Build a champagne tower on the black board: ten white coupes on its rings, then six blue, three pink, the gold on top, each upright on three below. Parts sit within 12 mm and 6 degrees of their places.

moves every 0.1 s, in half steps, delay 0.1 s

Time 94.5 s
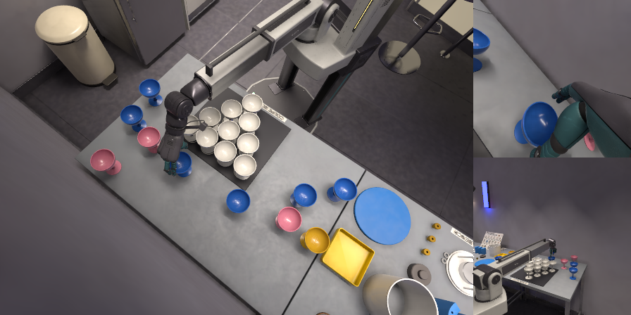C570 R460713321500600500464500407093t515490622i524603619m506605623r492532578l481533570e483664367

R502526501t500502500i500499501m500498500
R502532500t500504501i500498501l501500500
R498532500t500508501i500496501m500496500r500499496l501499497
R498522500t500502500i500498501m500498500r499500500l500500501
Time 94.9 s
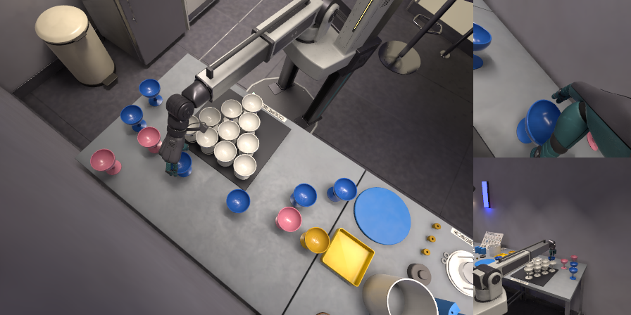C570 R461718321500600500464500407093t515493622i524602620m506603623r492532578l482533570e484670367

R499512502t500503499i500496501m500496500r500500501
Rt500505499i500494502m500493500
Rt500509500i500491502m500490500l501500501
R498500500t499500500i500503499m500495500
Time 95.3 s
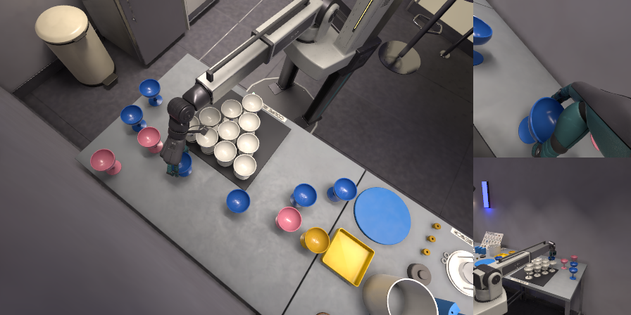C570 R461720321500600500464500407084t515498622i524598621m506597623r492531578l481532571e484671367

Rt500501500i499501500m500501500
Rt500506500i499499500m500499500r500500498l500500499
Rt500512501i500495501m500496500r500499496l501499497
R499496502t500510501m500494500l502499496
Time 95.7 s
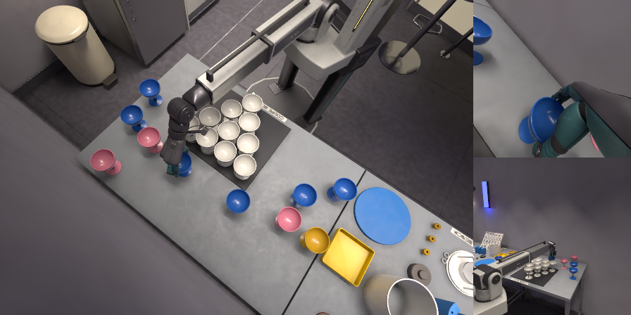C570 R461721321500600500464500407083t515499622i524599621m506596623r492531578l482532571e484671367

R499488502r500499496l502499496
R499472502t500513500i499493502m500491500r500499496l502500496
R500454502r500499496l501499496
R505434505r500499496l501499496
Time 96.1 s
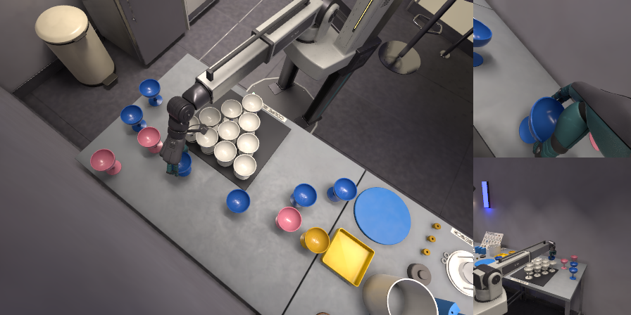C570 R461718321500600500464500407081t515500622i524598621m506595623r492530574l483531565e484669367

R508414508t501513500m500493500r500499496l501499496
R516404515498500499500r500499496
R528406522r500499496l500500498
R542416531r500499496
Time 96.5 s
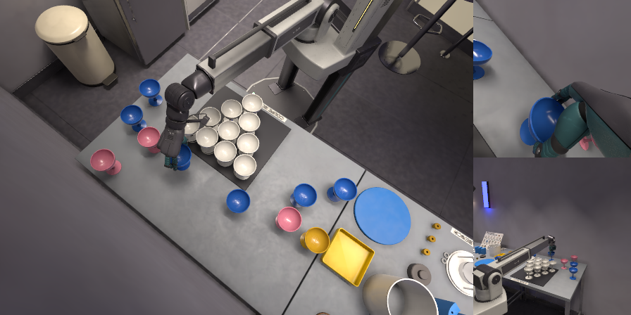C570 R464699323501600499464500407081t515499622i524597621m506594623r492529569l484530560e487650370

R555430543
R567448550500500498500i500494501r500500497l500501499
R577468556
R581484559
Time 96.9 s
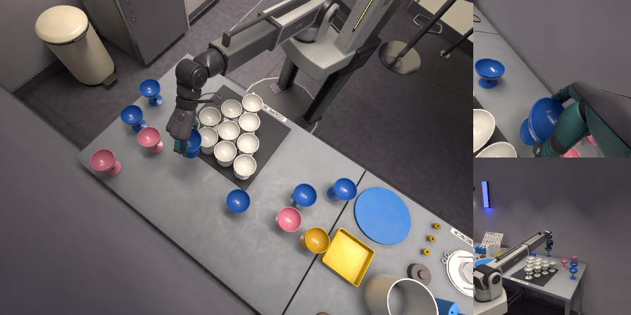C570 R477685332501600499464499407081t515499622i524597621m506594623r492528566l483530558e501641380

R584494561500500498500r499500497l501501499
R574502553
R561508541
R539512526
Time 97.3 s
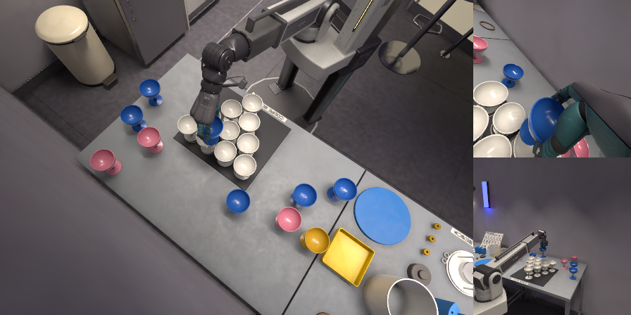C570 R493684344501600498464498407081t515499622i524597621m506594623r492528564l483531556e516642392

R517512512
R505508505
R500504502
hold
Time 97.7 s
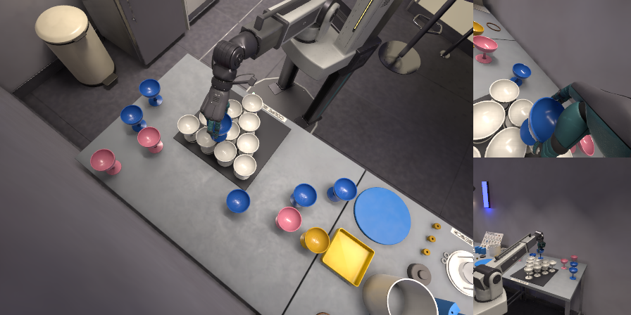C570 R498686346501600498464499407081t515499622i524597621m506594623r492528564l483531556e519643393

hold
hold
R498510499499500494500
R499522496498500492500
R500530498499500494500
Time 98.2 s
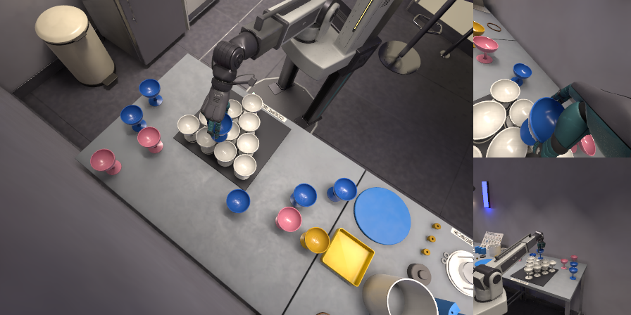C570 R498688345504600498464499407081t515499622i524597621m506594623r492528564l483531556e517645393

R498530500t500510500i500496501m500495500l500500501
R497522503t500503500i500499500m500498500r500500499l500500501
R496512501t500499500i500501500m500501500r501500500l501500500
R498504500r501500500l501500500
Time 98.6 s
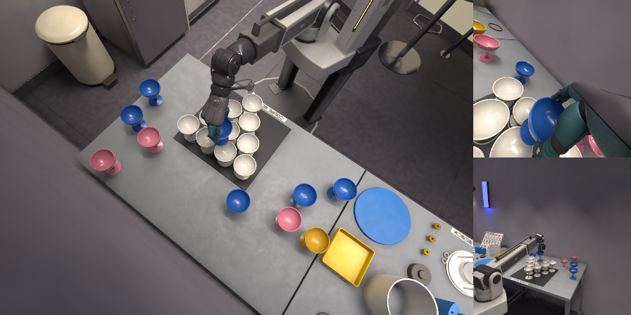C570 R498693345505600498464500407082t515499622i524598621m506595623r492528564l483531556e517649393

Rt500499500m500501500r499500500
Rt500499500i500501500m500501500r499500500
Rt500497500i500503499m500503500
Rt500494500i500506498m500507500r500500503l500499504
Ri500504499l500500508
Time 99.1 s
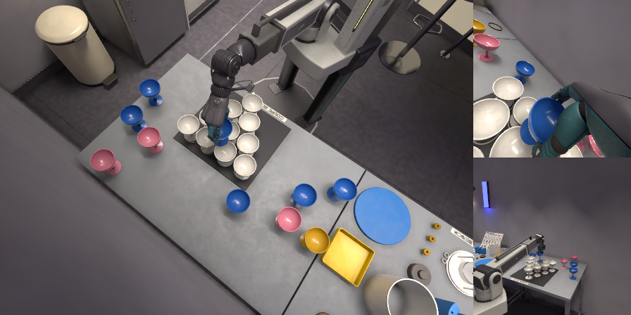C570 R498693345505600498464500407088t515496622i524601620m506598623r492528565l483531556e517649393

Rt500497500i500501500r500502508l500500506
R498496500i500498501r500501506l500501509
R498486500
R506470499500498500500t500499500i500501500m500503500r499501503l500501505
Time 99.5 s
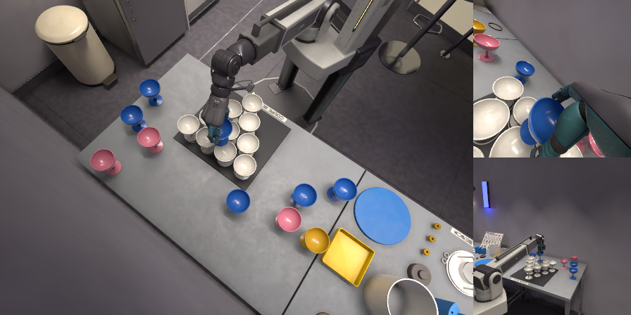C570 R498693345505600498464500407093t515491622i524602620m506603623r492529573l482531566e517648393

R521456493500496500500r499501503l500502504
R546456485500494500500t500499500m500502500l500501502
R572466475500492500500r500501502l500501502
R589484467502490501500
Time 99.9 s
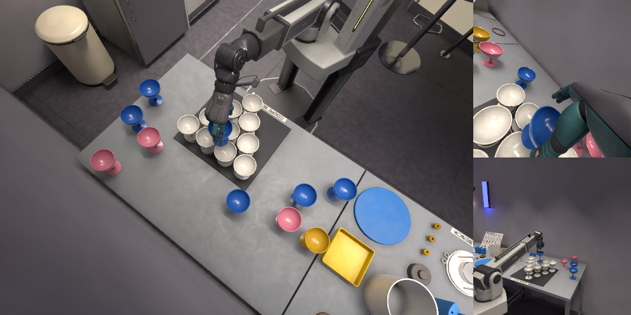C570 R506684343505600498467499406093t515490622i524603619m506605623r491531577l482532569e525641390

R594502462502488501500
R593514458500488500500
R590520455500490500500
R590526453500490500500
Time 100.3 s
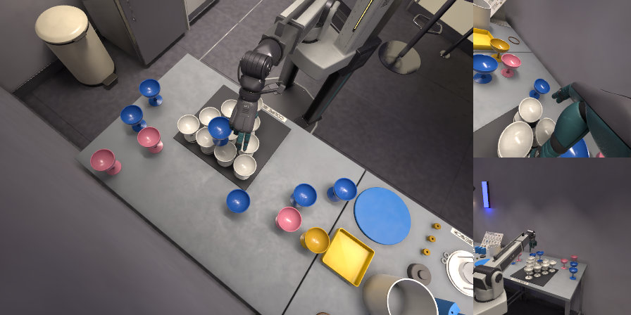C570 R526685334504600499475500403093t515490622i524604619m506605623r491531578l482532570e540643383

R587532451500488500500
R585536450498488500500
R580536447498490500500
R577536441500490500500
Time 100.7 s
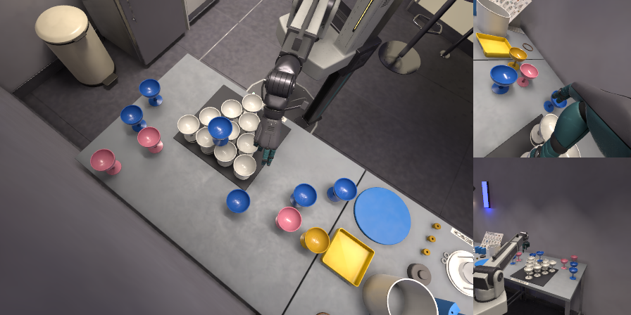C570 R543691325502600500482500402093t515490622i524604619m506605623r491531578l482532570e551647376

R574534438500490500500
R573536434500490500500
R572538430498490500500
R568544429498490500500
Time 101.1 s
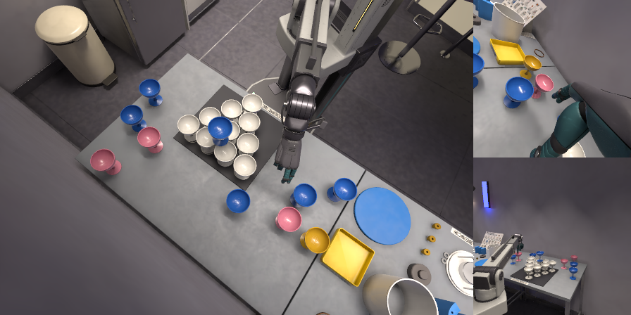C570 R560699311502600501489501401093t515490622i524604619m506605623r491531578l482532570e564653363

R564544430498490500500
R555544438500490500500
R546538450500492500500
R530528469498494500500
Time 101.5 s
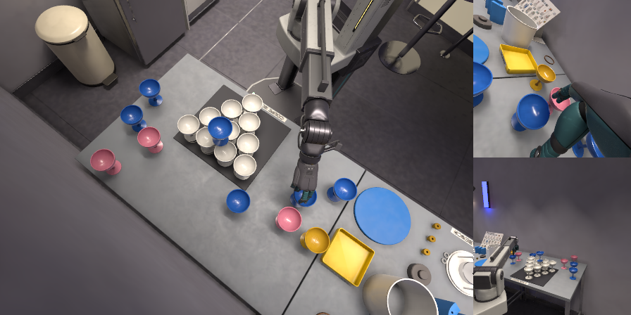C570 R576710295500600501497501400093t515490622i524604619m506605623r491531578l482532570e576663347

R514516482
R503508493
hold
hold
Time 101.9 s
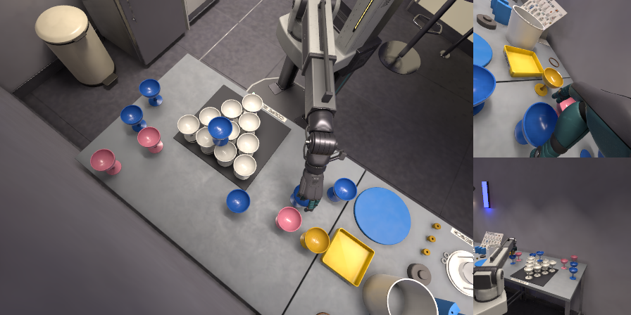C570 R579713292500600500499500400093t515490622i524604619m506605623r491531578l482532570e578665345

R498510500
R500522500t500502500i500498501m500498500
R500528502t500504501r500500499
R499528502t500508502i499497501m500496501r500499496l501499497
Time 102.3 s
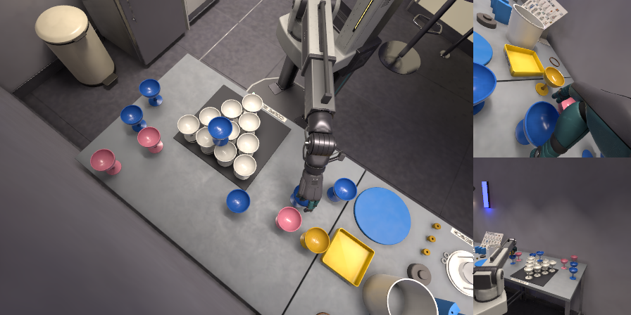C570 R579715292500600500499500400093t515491622i524603619m506605623r491531578l482532570e578667345

R499520502t500502500m500498500r500500499l501500501
R498510500t500504499i500496501m500495499r500500501
Rt500505499i500493502m500493500l500501502
R498500500t500509499i500491502m500491500
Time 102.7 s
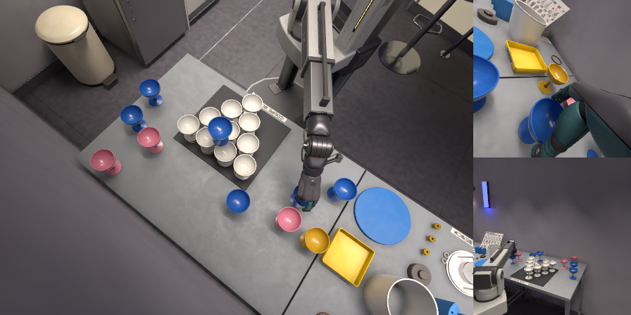C570 R579720292500600500499500400087t515497622i524598621m506599623r491531578l482532570e578671345

Rt500499500i500503499m500495500
Rt500502501i500501500m500500499
Rt500507501i500498501m500498500r500499497l501500499
R496492501t500512500i500495501m500497500r500499496l502499496
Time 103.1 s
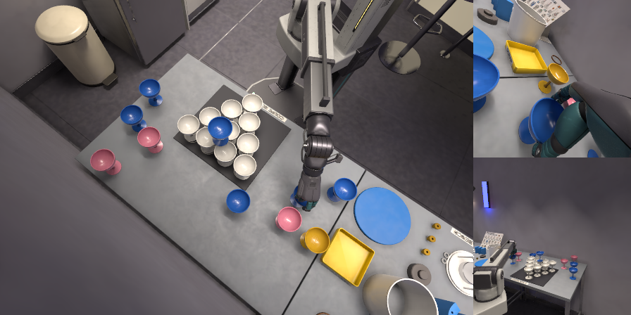C570 R580720292500600500499500400084t515498622i524598621m506596622r491531578l482532570e578671345

R495480503t500510500m500495501r500499496
R492462508500502500500r500499496l502499496
R485444516500506498500r500499496l501499496
R466430532500508498500r500499496l501499496
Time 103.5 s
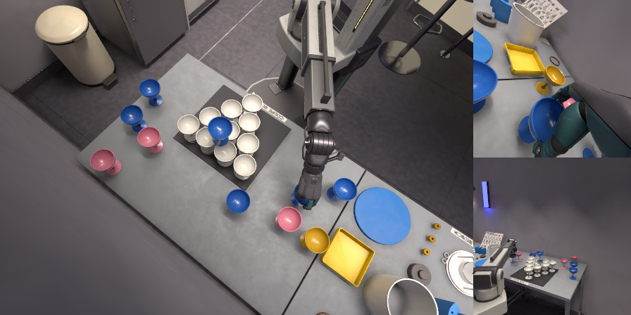C570 R578713294501600500497500400082t515499622i524597621m507596623r492530573l483531564e577665347

R450420549500508500500r500499496l501499496
R438428561500508500500r500499496l501500496
R434440569500508498500r500499496
R429452574501508498500r500499496
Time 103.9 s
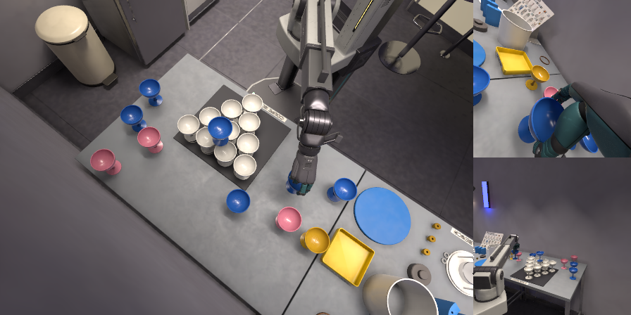C570 R567698306501600499491499400082t515499622i524597621m507596623r492528569l484530559e569652359

R426458579502508500500r500500496l500501498
R424464581500510500500
R422468582500510500500
R420470582502508500500r500500497
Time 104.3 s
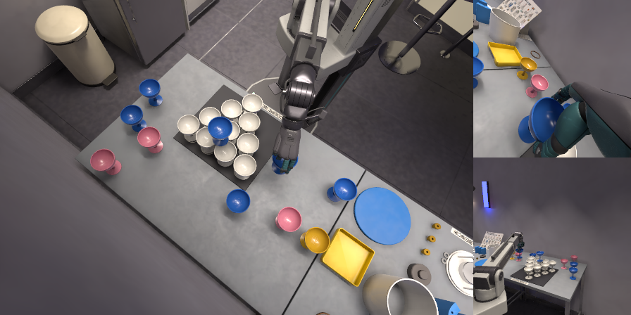C570 R551690322502600498484499401082t515499622i524597621m507596623r492528566l483531557e558646375

R420472580502508500500
R418476580500510500500
R416482581500510500500
R416486581502508500500
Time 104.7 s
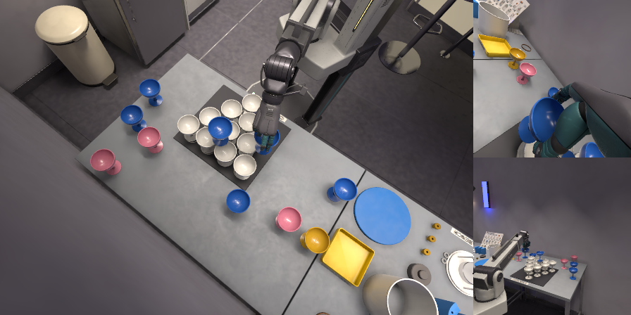C570 R535684339502600498478498403082t515499622i524597621m507596623r492528565l483531557e546643390

R418492579502508500500
R431502565500508500500
R448510549
R469514528502502500500
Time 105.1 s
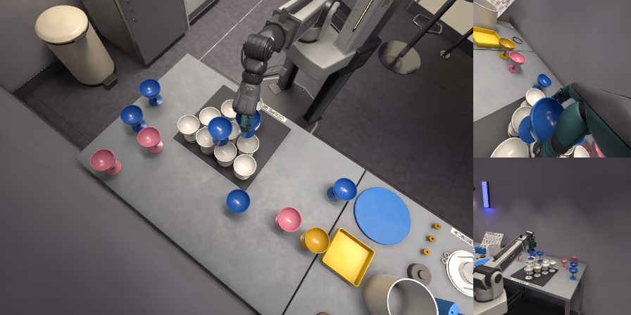C570 R522684352503600498473498404082t515499622i524597621m507596623r492528565l483531557e538642400

R484510512
R495506503
hold
hold
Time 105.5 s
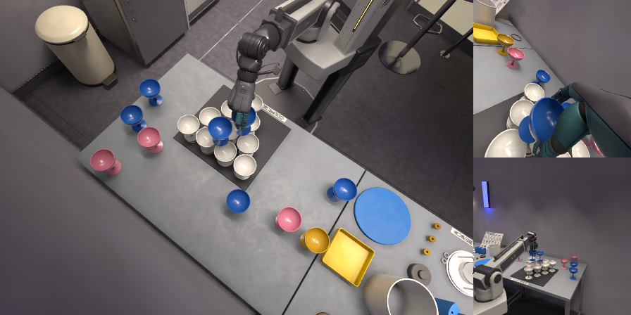C570 R519686355503600498473499404082t515499622i524597621m507596623r492528565l483531557e535644403

hold
R500510502503500505500
R502522501506500507500
R502530500503500505500
R496528501t500507501i500498501m500496500
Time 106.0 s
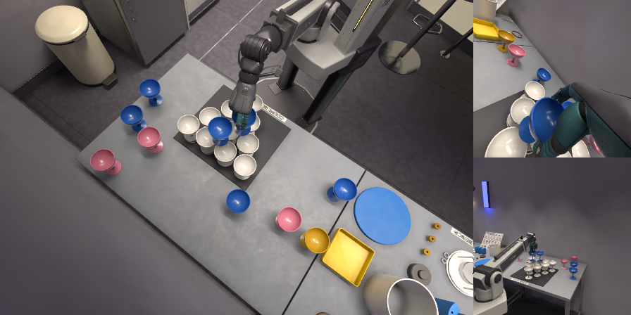C570 R520689355500600501473501404082t515499622i524597621m507596623r492528565l483531557e537647402

R495520503t500502500i500499500m500499500r500500499
R497512503t500499500i500500499m500501500r500500499
Rr499500500
Rt500499500i500501500m500501500r499500500
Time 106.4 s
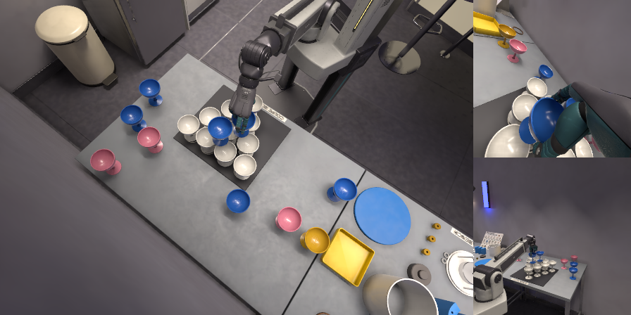C570 R520693355499600501473501404084t515498622i524598621m507597623r492528565l483531557e537649402

Rt500499500m500501500r500500499
R496500501t500497500i500503499m500503500r500500499
Rt500493500i500505499m500507500r500500503l500499504
Ri500505498r500501506l499500505
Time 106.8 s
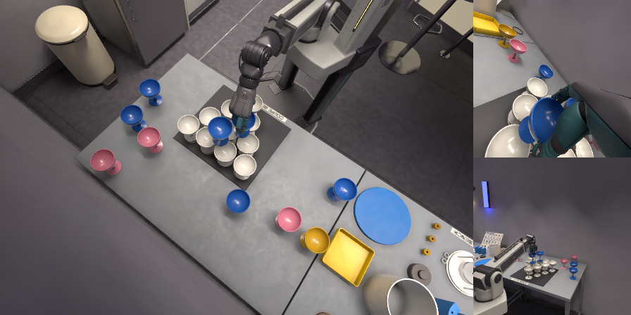C570 R519693355499600501473501404092t515494622i524601620m507601623r492528566l483531557e537649402

R496498501t500497500i500503499l499501509
R498488500t500501500i499500500m499500500l500501506
R498474499t500499500i500501500m500501500r500500504
R496456491500504500500i500501500r499501503l500501502
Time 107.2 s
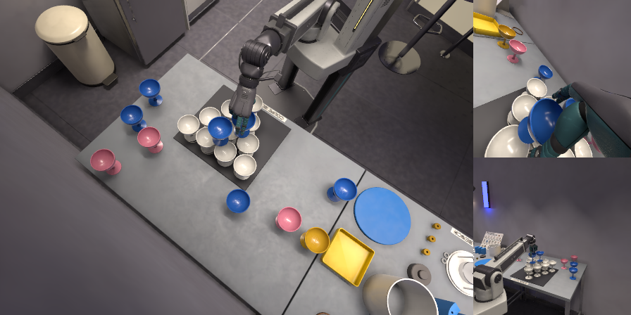C570 R520690355499600501473500404093t515492622i524604619m506604623r492529573l482531565e537647402

R495444479500508498500i501500500r499501503l500501502
R496446446500510498500i500499500r500501503l500501502
R495462415500512500500r500501503l500501502
R493490397500512500500l500500502
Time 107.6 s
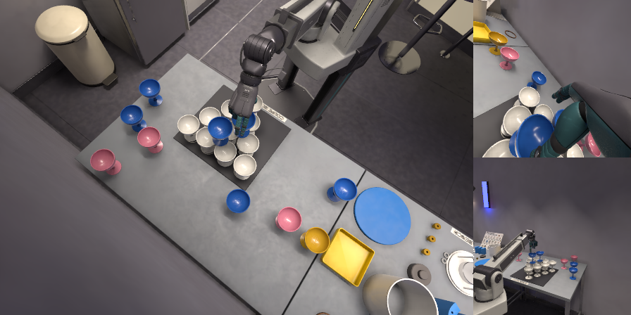C570 R519680344499600501466501406093t515490622i524603619m507605623r492530577l482533567e537638391

R494518395500512500500l500500503
R493536397498514500500l500500503
R491544399498514500500l500500501
R492548403498514500500l500500501
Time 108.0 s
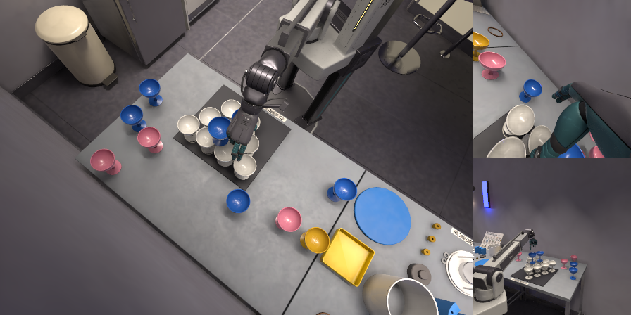C570 R518686321500600502457501410093t515490622i524603619m507605623r491531578l482532570e537642369

R494552405498514500500
R495556409498512500500
R496558411496512501500
R496562411496514501500
